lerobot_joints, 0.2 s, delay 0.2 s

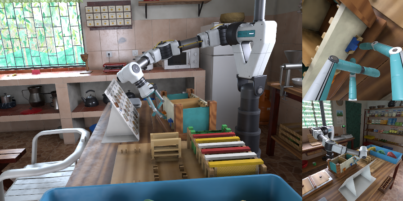R joints 79 26 -99 57 -66 96 -139, 500 -84 110, -54 17 -82, 82 -13 -56, 55, tips 0 53 154, 21 13 200, -21 13 200. Torso joints 418. Base. Camera 986 940 496, -36 -90 -26, -92 38 -4
{"j1.pos": 79.1, "j2.pos": 25.7, "j3.pos": -98.7, "j4.pos": 57.5, "j5.pos": -66.0, "j6.pos": 96.1, "j7.pos": -139.4, "grip.pos": 32, "thumb_x.pos": 0.0, "thumb_y.pos": 53.3, "thumb_z.pos": 153.9, "index_x.pos": 20.9, "index_y.pos": 12.5, "index_z.pos": 199.7, "middle_x.pos": -21.1, "middle_y.pos": 12.5, "middle_z.pos": 199.7, "t1.pos": 418.1, "forward.pos": 0.0, "left.pos": 0.0, "turn_left.pos": 0.0}

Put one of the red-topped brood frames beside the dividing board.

{"j1.pos": 83.1, "j2.pos": 26.7, "j3.pos": -99.2, "j4.pos": 60.1, "j5.pos": -63.5, "j6.pos": 98.2, "j7.pos": -137.2, "grip.pos": 32, "thumb_x.pos": 0.0, "thumb_y.pos": 53.4, "thumb_z.pos": 153.8, "index_x.pos": 21.4, "index_y.pos": 12.9, "index_z.pos": 199.8, "middle_x.pos": -21.4, "middle_y.pos": 12.8, "middle_z.pos": 199.8, "t1.pos": 418.1, "forward.pos": 0.0, "left.pos": 0.0, "turn_left.pos": 0.0}
